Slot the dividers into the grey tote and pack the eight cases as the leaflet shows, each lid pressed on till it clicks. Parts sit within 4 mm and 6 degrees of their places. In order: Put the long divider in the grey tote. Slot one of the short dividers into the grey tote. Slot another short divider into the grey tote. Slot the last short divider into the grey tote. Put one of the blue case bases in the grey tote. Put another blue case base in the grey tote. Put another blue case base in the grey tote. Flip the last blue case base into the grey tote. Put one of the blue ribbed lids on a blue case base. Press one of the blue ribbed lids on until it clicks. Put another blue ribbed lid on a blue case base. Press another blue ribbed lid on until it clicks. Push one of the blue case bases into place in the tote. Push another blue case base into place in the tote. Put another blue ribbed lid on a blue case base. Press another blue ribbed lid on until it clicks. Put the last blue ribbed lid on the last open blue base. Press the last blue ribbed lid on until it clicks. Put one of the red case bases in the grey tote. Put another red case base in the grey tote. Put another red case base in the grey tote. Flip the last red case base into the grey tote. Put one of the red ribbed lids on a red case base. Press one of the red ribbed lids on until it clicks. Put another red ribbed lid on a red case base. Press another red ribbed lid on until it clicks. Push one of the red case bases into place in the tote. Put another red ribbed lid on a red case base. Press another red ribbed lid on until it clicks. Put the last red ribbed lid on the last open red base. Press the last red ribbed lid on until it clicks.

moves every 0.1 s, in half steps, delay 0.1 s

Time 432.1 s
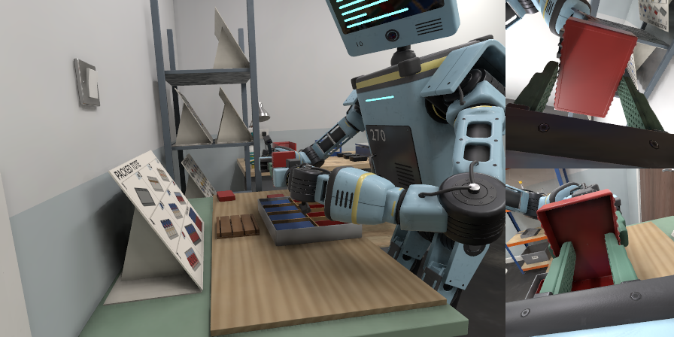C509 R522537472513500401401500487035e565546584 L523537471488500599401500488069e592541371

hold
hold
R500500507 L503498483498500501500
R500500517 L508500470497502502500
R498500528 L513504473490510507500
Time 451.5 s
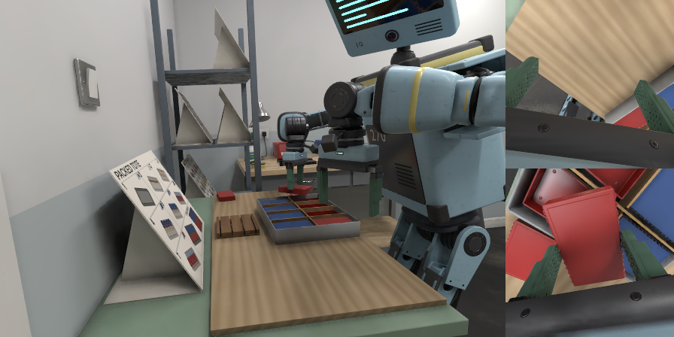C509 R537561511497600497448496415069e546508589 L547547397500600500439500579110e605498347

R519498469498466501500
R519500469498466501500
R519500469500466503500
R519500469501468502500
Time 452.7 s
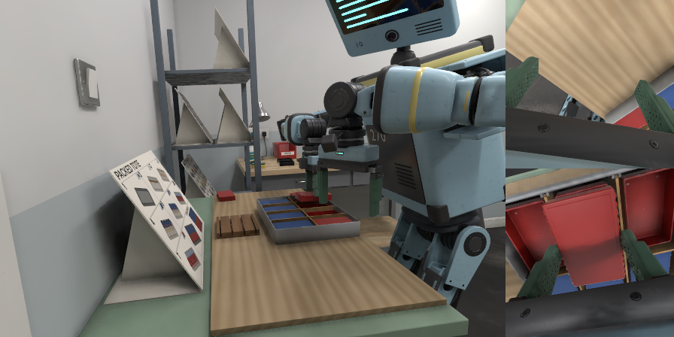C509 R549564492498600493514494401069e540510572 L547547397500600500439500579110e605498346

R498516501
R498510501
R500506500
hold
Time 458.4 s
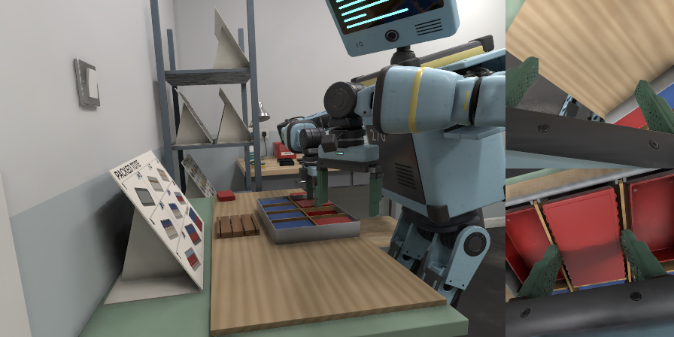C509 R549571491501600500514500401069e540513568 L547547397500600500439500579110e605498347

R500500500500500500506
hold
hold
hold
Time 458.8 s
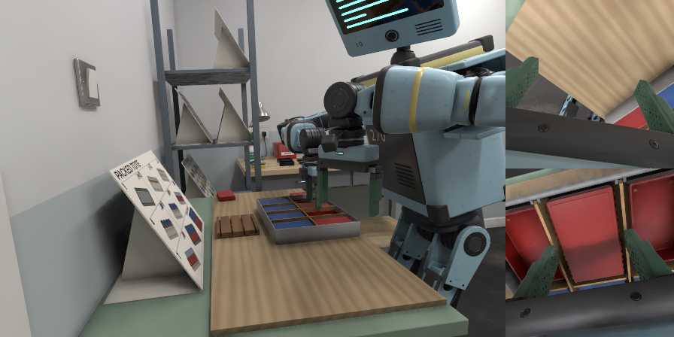C509 R549571491501600500514500401075e540513568 L547547397500600500439500579110e605498347

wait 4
R500498500500500500492
R500496500
R500494500500500500476
hold
R500500500500502500482
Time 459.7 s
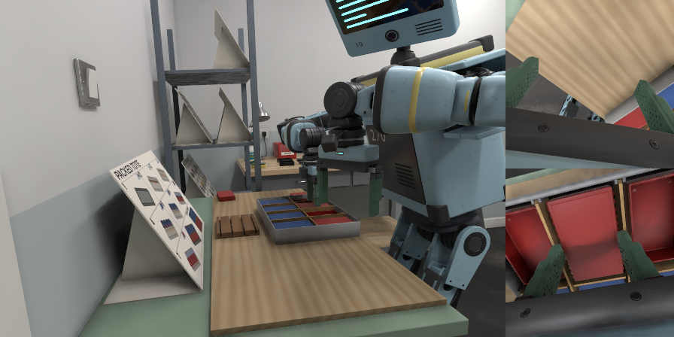C509 R549570491501600500514500401054e540513568 L547547397500600500439500579110e605498347

R500504500
R500506500
R500510500
R500512500
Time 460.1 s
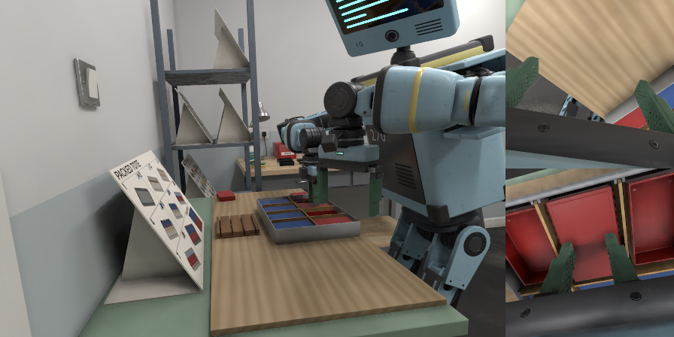C509 R549571491501600500514500401036e540513568 L547547397500600500439500579110e605498347

R500510500
R500508500
R500510500
R500512500
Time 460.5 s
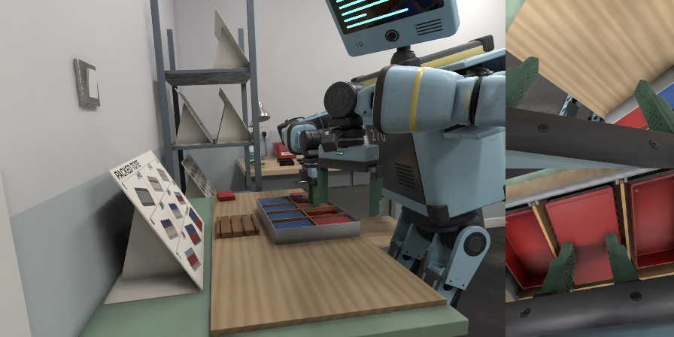C509 R549572491500600500514500401036e540514568 L547546397500600500439500579110e605498347

R500512500
R500516500
R500518500
R500520500
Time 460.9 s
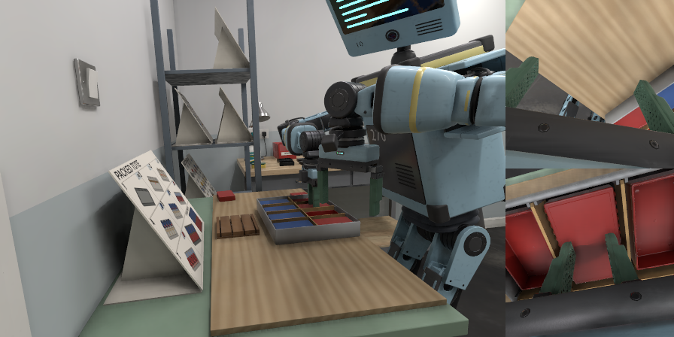C509 R549573491500600500514500401036e540514568 L547546397500600500439500579110e605498347

R500522500
hold
hold
hold
R500522500500500500500
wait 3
R500518500
R500514500
R500504500
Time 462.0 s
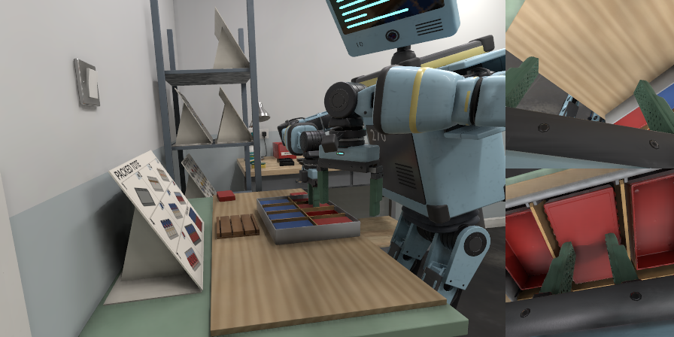C509 R549573491500600500514500401036e540514568 L547547397500600500439500579110e605498347

R500494503500500500494
R498480511
R498470524
R492480550
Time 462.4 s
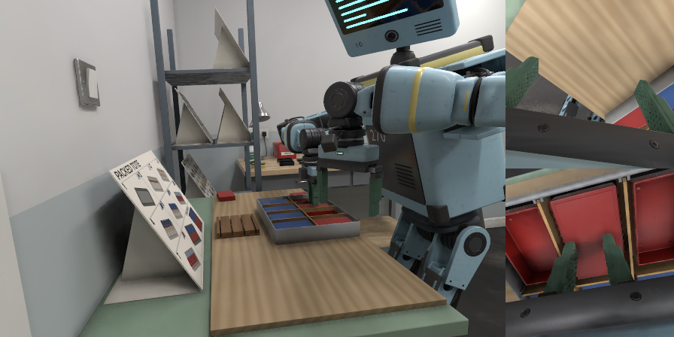C509 R548570493500600500514500401030e540513569 L547546397500600500439500579110e605498346

R489498573e519482573
R488508578
R491512566
R495522538
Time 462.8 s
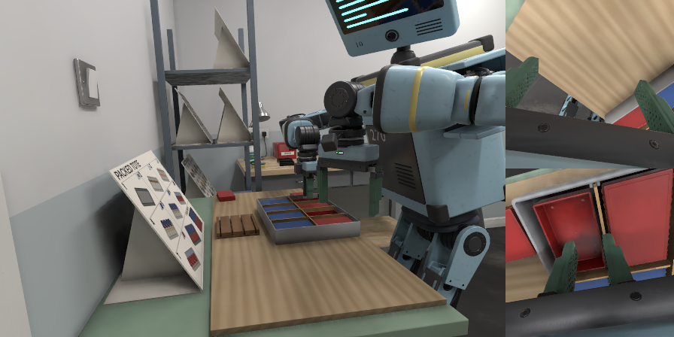C509 R546570509500600500514500401030e545510586 L547546397500600500439500579110e605498347

R498532511
R500534500502500499500
R500528500
R500520500
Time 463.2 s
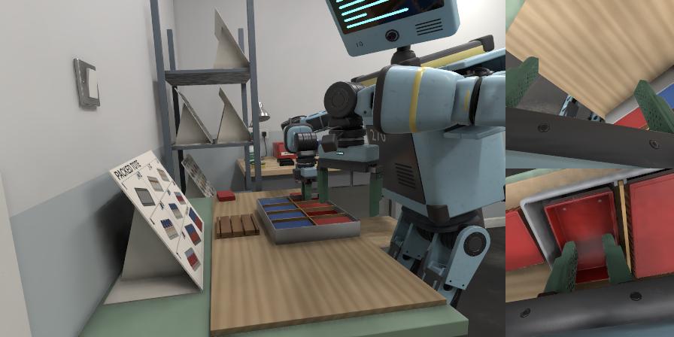C509 R546576511500600500514500401030e546512587 L547546397500600500439500579110e605498347

R500514500
hold
hold
hold
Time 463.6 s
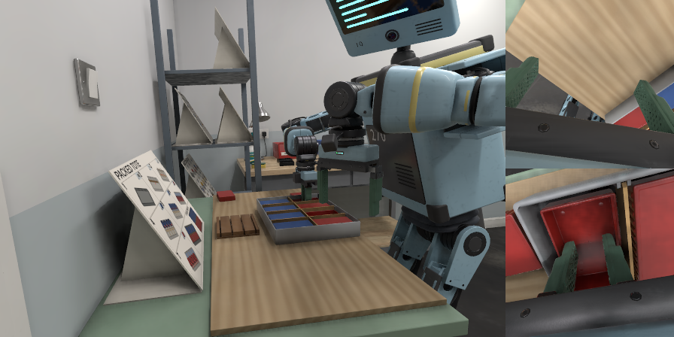C509 R546578511500600500514500401030e547514587 L547546397500600500439500579110e605498347

R500500500500500500515
hold
hold
hold
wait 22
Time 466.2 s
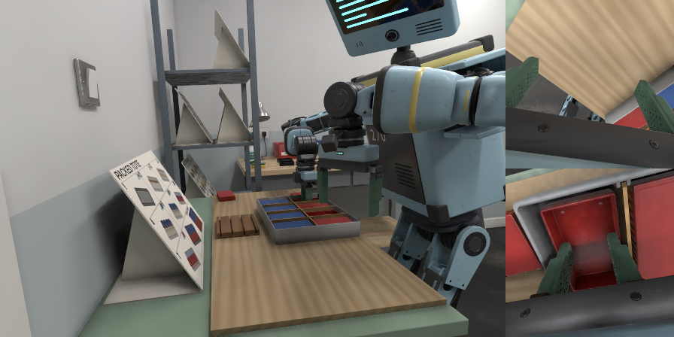C509 R546578511500600500514500401040e547514587 L547547397500600500439500579110e605498347

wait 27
R501500502
R500498503
hold
hold
R500502500
hold
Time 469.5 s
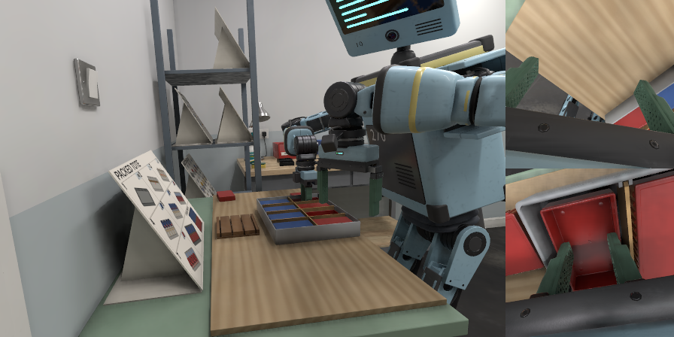C509 R546578511500600500514500401040e547513587 L547547397500600500439500579110e605498347

R501502502
hold
hold
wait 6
R500502500500500500490
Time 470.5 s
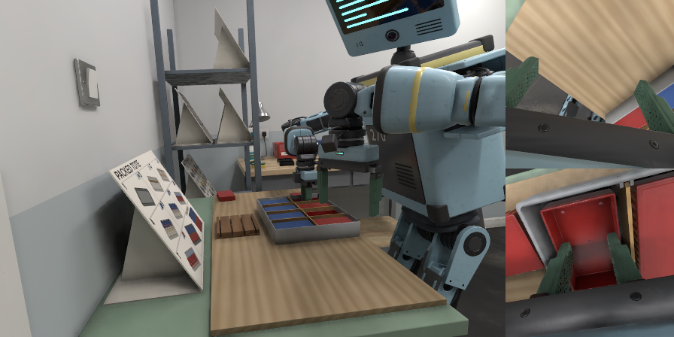C509 R546578511500600500514500401040e547514587 L547547397500600500439500579110e605498347

hold
hold
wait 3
R498494501
R498486501
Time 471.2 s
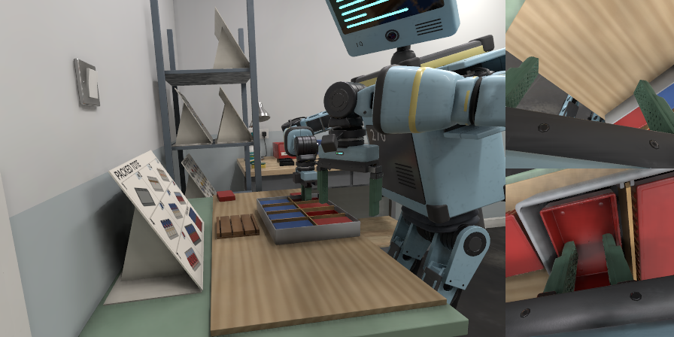C509 R546578511500600500514500401030e547514587 L547547397500600500439500579110e605498347

R500478500
R500470500
R500460500
R501454502500502500504
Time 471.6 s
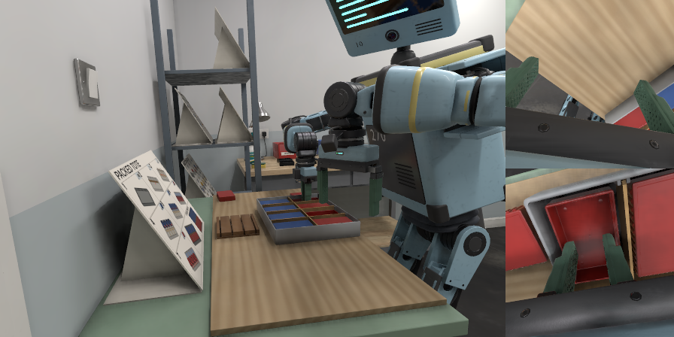C509 R546573511500600500514500401030e546510588 L547547397500600500439500579110e605498347

R499462508500512500500
R497474517500524500509
R500488520500532500500
R501496522500534500513
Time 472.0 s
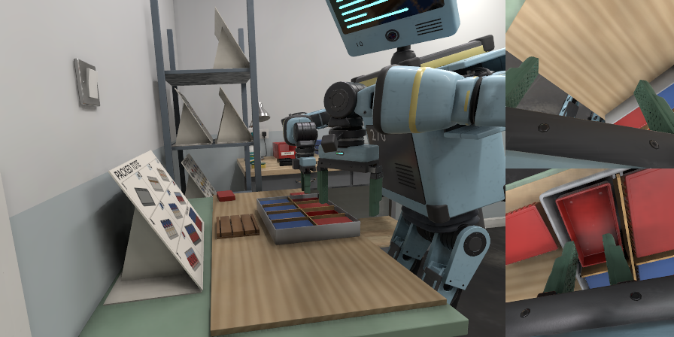C509 R546565514500600500501500400030e547507591 L547547397500600500439500579110e605498347

R501500522500534500500
R501502522500532500505
R501504522500532500500
R501502522500534500505
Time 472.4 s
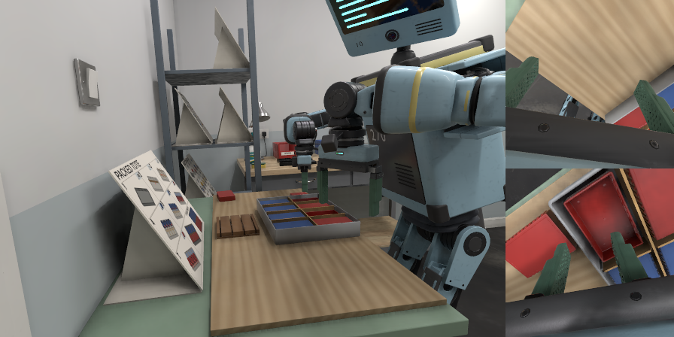C509 R546565518500600500479500402047e549508595 L547547397500600500439500579110e605498347

R501502522500534500500
R501502522500532500504
R499502523502532499500e513494521
R499502523502534499505
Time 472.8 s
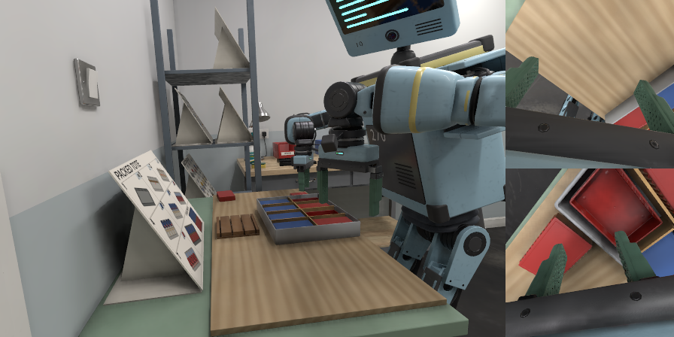C509 R546566523500600500455500411056e553509599 L547547397500600500439500579110e605498347

R499500523500534500500
R501500522500532500504
R501500522500534500500
R501502522500534500505
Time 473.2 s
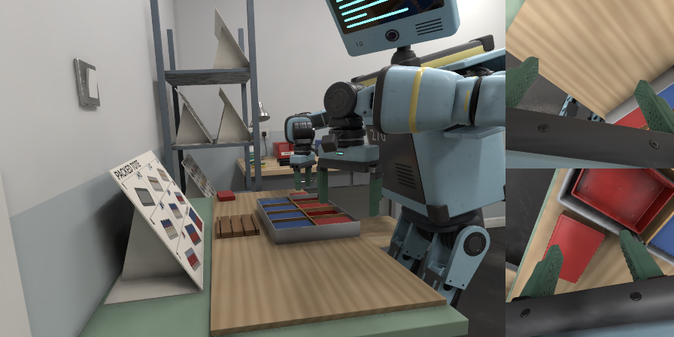C509 R546566528500600500434500425065e556508604 L547547397500600500439500579110e605498347

R501502522500532500500
R498502521500532500504
R498502521500534500500
R501502522500534500505
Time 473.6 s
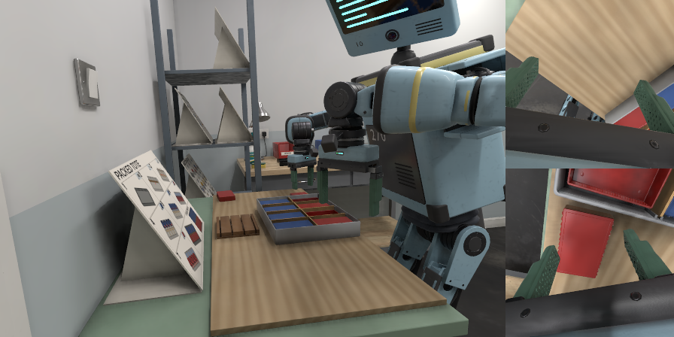C509 R546566532500600500417500444074e560508608 L547547397500600500439500579110e605498347

R501502522500532500500
R498504521500532500504
R498512521500532500500
R500520520500530500500
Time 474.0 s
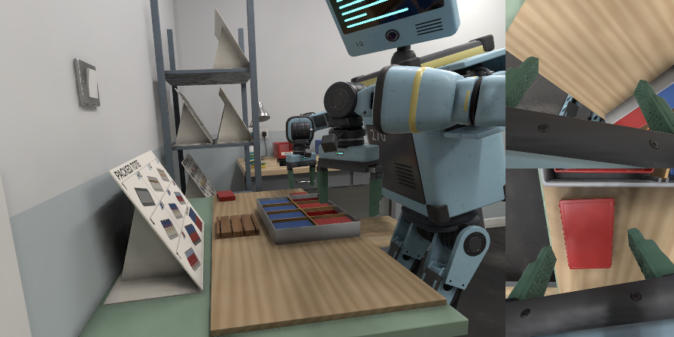C509 R546567537500600500406500467083e564508612 L547547397500600500439500579110e605498347

R501528512500518500500
R501530504
R500524500500502500500
R499516498e496500498
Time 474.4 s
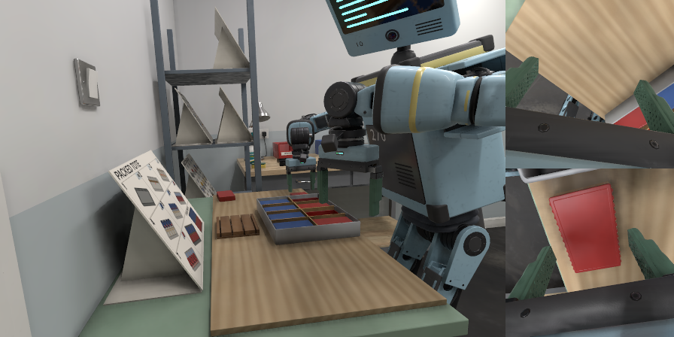C509 R547572540500600500402500481083e567510614 L547547397500600500439500579110e605498347

Le500494500
R500502500
hold
hold
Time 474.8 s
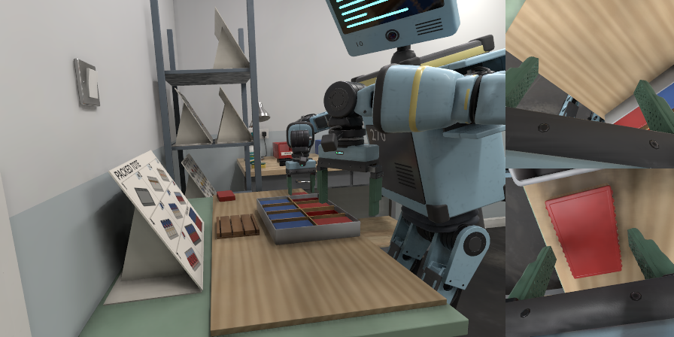C509 R546574540500600500402500482083e566510613 L547546397500600500439500579110e606497346

hold
hold
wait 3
R500502500
R500504500
